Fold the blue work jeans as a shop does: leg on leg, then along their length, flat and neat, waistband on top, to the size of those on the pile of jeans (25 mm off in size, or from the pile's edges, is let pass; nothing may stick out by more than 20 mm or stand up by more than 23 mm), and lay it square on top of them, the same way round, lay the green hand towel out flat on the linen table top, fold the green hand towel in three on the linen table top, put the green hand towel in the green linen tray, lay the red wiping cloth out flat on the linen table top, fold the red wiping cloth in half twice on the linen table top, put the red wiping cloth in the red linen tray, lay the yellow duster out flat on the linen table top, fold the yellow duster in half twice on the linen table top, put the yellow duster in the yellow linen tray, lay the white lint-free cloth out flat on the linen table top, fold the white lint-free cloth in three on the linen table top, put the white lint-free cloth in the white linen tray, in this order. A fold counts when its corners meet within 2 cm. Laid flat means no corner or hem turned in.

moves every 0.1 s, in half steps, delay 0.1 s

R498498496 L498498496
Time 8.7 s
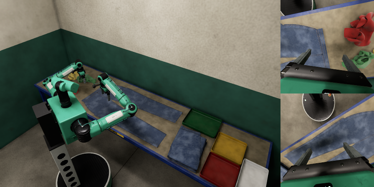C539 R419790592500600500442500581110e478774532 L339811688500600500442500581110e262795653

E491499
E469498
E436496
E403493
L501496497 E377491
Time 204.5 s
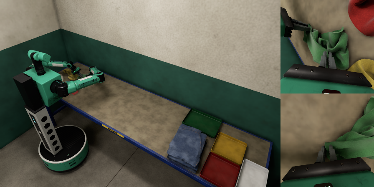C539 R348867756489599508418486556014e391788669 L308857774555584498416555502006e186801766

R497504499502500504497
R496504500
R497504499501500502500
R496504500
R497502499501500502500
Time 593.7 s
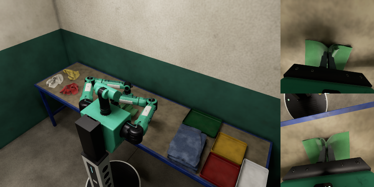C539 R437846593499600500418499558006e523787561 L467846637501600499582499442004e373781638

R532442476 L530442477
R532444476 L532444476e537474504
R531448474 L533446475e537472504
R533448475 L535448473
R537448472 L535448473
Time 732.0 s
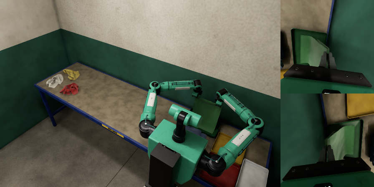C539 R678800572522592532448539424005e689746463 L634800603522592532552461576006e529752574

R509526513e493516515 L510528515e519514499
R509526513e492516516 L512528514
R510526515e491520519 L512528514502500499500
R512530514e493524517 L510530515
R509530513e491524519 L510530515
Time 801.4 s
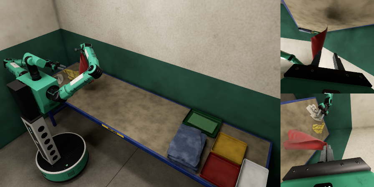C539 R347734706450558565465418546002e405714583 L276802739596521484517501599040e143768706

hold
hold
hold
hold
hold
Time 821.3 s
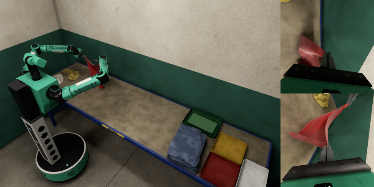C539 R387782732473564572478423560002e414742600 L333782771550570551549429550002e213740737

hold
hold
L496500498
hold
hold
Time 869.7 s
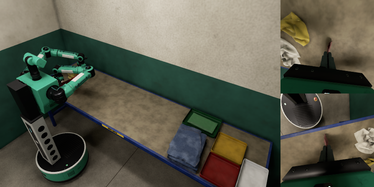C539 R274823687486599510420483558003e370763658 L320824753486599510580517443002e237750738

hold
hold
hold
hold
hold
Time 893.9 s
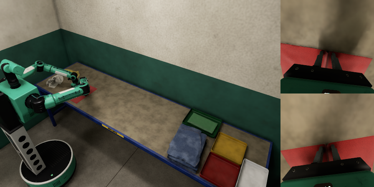C539 R338867692500600500443500418027e365779608 L307867713500600500557500582028e222775706

hold
R501504497 L499506498
hold
hold
R501506497
L499504498
hold
hold
L499506498
R501504497
hold
hold
R501506497499500498495 L499504498500500500494
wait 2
L497506499
R501504497
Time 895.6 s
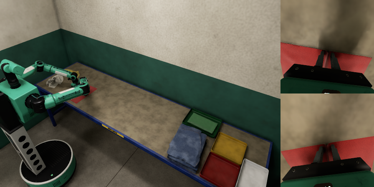C539 R338867692500600500443500418027e364779608 L307867713500600500557500582022e222776706

hold
R499506498
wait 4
R501504497
hold
hold
R499506498
hold
L497504499
hold
L499506498
R501504497
hold
hold
R499506498
hold
hold
hold
R501504497
hold
hold
R499506498
L497504499
hold
hold
R501504497 L499506498
hold
hold
hold
R499506498
hold
hold
hold
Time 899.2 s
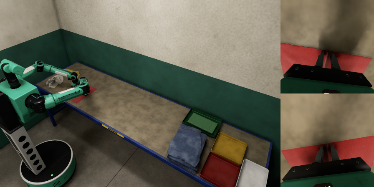C539 R338867692500600500443500418022e364780608 L307867713500600500557500582022e222776706

hold
R501504497
hold
hold
R501506497 L496504498
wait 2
L499506498
R501504497
R501504497500500500494 L499506498501500502494
hold
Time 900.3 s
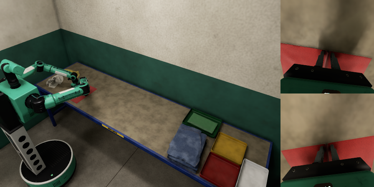C539 R338867692500600500443500418022e364780608 L307867713500600500557500582021e221776706

R501506497
hold
R499506498500500500494 L497504499500500500494
hold
R501504497 L499506498
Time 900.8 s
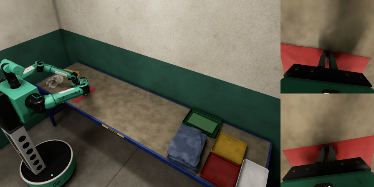C539 R338867692500600500443500418012e364780608 L307867713500600501557499582011e222776706

hold
R501504497499500498496 L496506498500498500496
R501506497
hold
L499504498
R501504497
L497506499
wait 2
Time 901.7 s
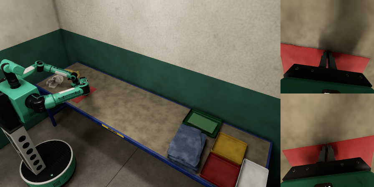C539 R338867692500600500443500418006e364780608 L307867713500600501556499583007e222776706

R501506497
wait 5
R501504497
hold
hold
R501506497
hold
hold
hold
R501504497
hold
hold
R501506497
hold
hold
R501504497
hold
hold
R501506497
hold
hold
R501504497
hold
hold
R501506497
hold
hold
R501504497
hold
hold
R501506497
hold
hold
R501504497
hold
hold
hold
R501506497
hold
hold
R501504497
hold
hold
hold
R501506497
hold
hold
hold
R499494498 L497494499
R499484498 L499484498498502501500
R500470500500500500500 L499472498
R499458498 L498460497
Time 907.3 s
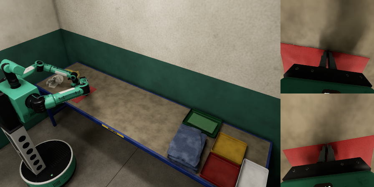C539 R338866692500600500443500418006e365779608 L308866713500600500557500582007e221775706

R499454496 L498456497
R499456496502500499500 L499458498502500499500
R499460498 L501460497
R499460498502500499500e501476502 L502458499502500499500e501476502
R499456498 L499458498
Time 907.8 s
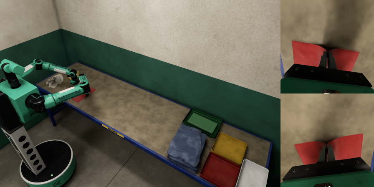C539 R338855692500600501443501418006e367774606 L308855712500600501557499582007e219770707

R498456497502500499500 L498456497502500499500
R499458498 L498458497502500499500
R501458497502500499500 L498458501503500498500
R500458500503500498500 L500458500503500498500
R500458500505500497500 L499458498503500498500e499474498
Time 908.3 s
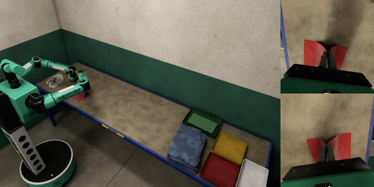C539 R338844692501600502443503418006e368767605 L308844713502600502557497582007e217763707

R499458498505500497500 L497458499505500497500
R499456498505500497500e502474496 L498456501505500497500
R500458500505500497500e501474497 L500458500505500497500e497482499
R503460501505500497500 L500458500505500497500
R502462499505500497500 L499462498505500497500
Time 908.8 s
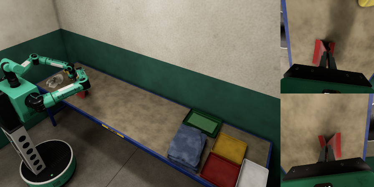C539 R339833692504600507444508418006e369760603 L308833713505600507557492582007e215755707

R500458500507500495500 L501456502507500495500
R499466498 L499468498
R499476498503500498500 L499474498503500498500
R499488498
L499496498
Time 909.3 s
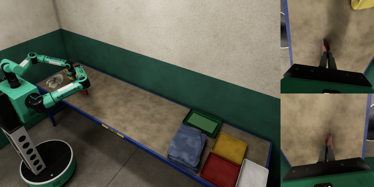C539 R339824692507599511444513418006e370756601 L308824713508599511556487582007e212751707

L499498498
hold
hold
hold
hold
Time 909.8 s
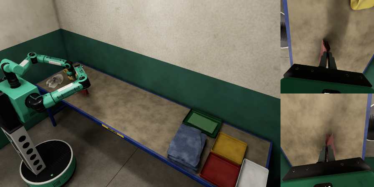C539 R339824692507599512444514418006e370756600 L308824713508599511556487582007e212751707

hold
hold
hold
hold
hold
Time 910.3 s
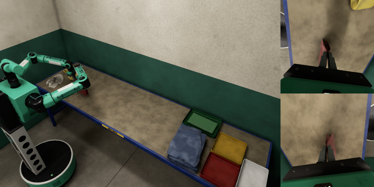C539 R339824692507599512444514418006e370756600 L308824713508599511556487582007e212751707

hold
hold
hold
hold
hold
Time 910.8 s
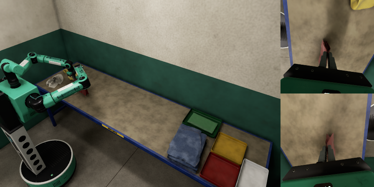C539 R339824692507599512444514418006e370756600 L308824713508599511556487582007e212751707

hold
hold
hold
hold
hold
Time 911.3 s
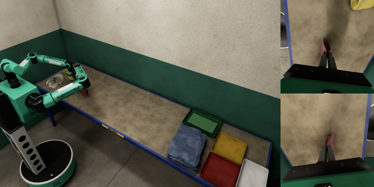C539 R339824692507599512444514418006e370756600 L308824713508599511556487582007e212751707

hold
hold
hold
R498506497502500499500 L498506497502500499500
R495514493503500498500 L495516493505500497500
R494524492507500495500 L494524492507500495500
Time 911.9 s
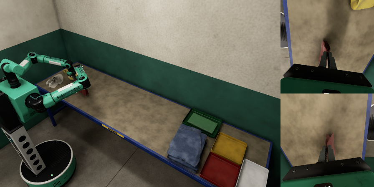C539 R339824692508599512444514418006e370756600 L308824713508599511556486581007e212751707

R492528488508500494500e502506496 L492526488508500494500e498506501
R490524482508500494500 L489524483508500494500e496502501
R485516479507500495500 L485518479507500495500
R482510474507500495500 L480512475507500495500
R481506472507500495500 L479506473507500495500
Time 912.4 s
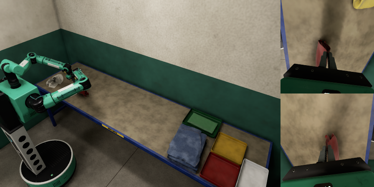C539 R337830689512598518445521419006e372757598 L306831710512598517555479580006e209752708

R481504472505500497500 L481502472505500497500
R481504472505500497495 L481502472505500497500
R481506472505500497500 L481506472505500497500
R482508474505500497500 L481508472505500497500
R482510474507500495500 L479510473505500497500e496496501
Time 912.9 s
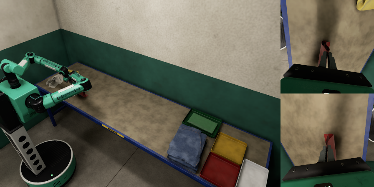C539 R332833682515596523445528421004e374757594 L301833703516596523555472579006e205751709

R482512474505500494500 L480512475507500495500
R483516475504500495500 L483514475507500495500
R484520477505500497500 L484520477505500497500
R484522477507500495500 L485520479505500497500
R484520477507500495500 L484520477505500497500
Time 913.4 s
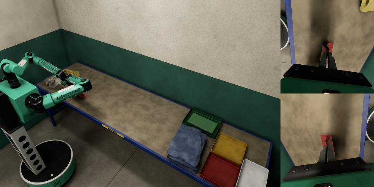C539 R327837675519594528447534422004e376758593 L296837696519594528553466577006e204751709

R485520479505500497500 L483520478505500497500
R485520479505500497500e499508503 L484522480507500495500
R485522479507500495500 L485522479507500495500
R486522480507500495500 L485522479506500498500
R485524479505500497500 L485524479506500498500
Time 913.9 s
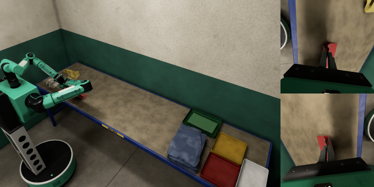C539 R324843670523592533448540425004e376761593 L292843691523592533552460576006e204755710

R486522480505500497500 L486524480505500497500
R485522481505500497500 L485522481505500497500
R485524481505500497500 L485522481505500497500
R486524480505500497500 L486524480505500497500
R488522479507500495500 L488524482505500497500
